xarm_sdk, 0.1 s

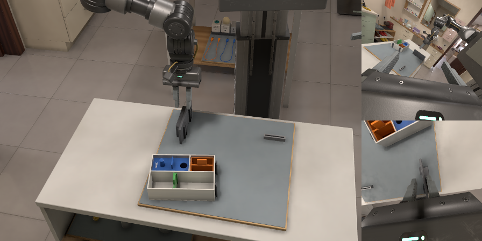R 435 -289 991, 20 -2 -98, -15 -99 -1, 26. L 391 235 1145, 19 -98 -7, -94 -20 27, 110. Camera 1471 -172 1918, -72 -9 -69, -6 100 -6
right.set_servo_cartesian([435.3, -288.7, 991.1, -179.5, -11.6, -8.5])
right.set_gripper_position(200)
left.set_servo_cartesian([391.1, 234.8, 1145.0, 103.9, -73.7, -2.2])
left.set_gripper_position(850)

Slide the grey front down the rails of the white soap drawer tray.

right.set_servo_cartesian([404.5, -285.4, 992.2, -180.2, -7.1, -9.9])
left.set_servo_cartesian([391.1, 234.7, 1144.5, 103.9, -73.6, -2.1])
